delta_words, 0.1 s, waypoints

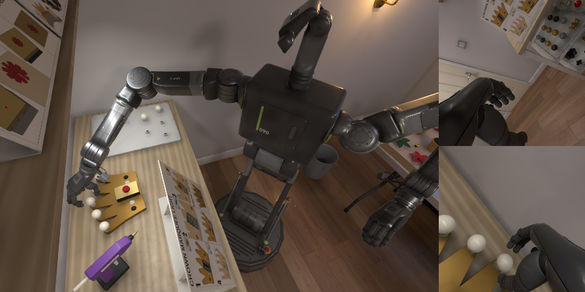R -476 822 415, 0 100 -1, -75 -1 -66, 46, tips 16 16 125, 23 78 126, 6 77 125, -10 41 65, -22 40 58. L 566 734 258, 4 89 -45, 94 11 32, 60, tips 15 -9 124, 21 -84 125, 4 -84 125, -12 -85 122, -27 -84 111. Base. Camera 896, 4 75 66, 100 -5 0

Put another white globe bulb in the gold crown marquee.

R right 5 up 28 away 29 tipaway 0 close 1t500499500i501500500m500500500r500500500l500500500 L right 1 tipaway 0t500500500i500500500m500500500r500498500l499497498 B500500500
